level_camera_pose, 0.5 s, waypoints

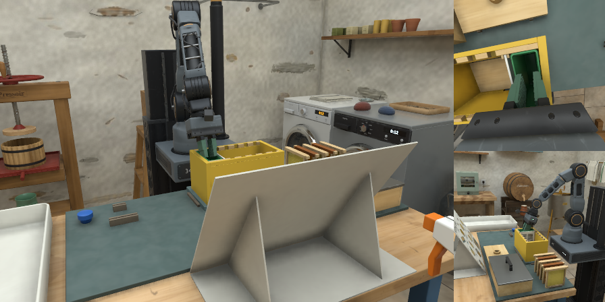R -57 288 933, 15 93 -32, -91 0 -42, 17. Base. Camera 441, 0 29 96, 100 1 0
R486572483515593468409500458017 B500500500

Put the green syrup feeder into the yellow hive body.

R486574484515594468409501458009
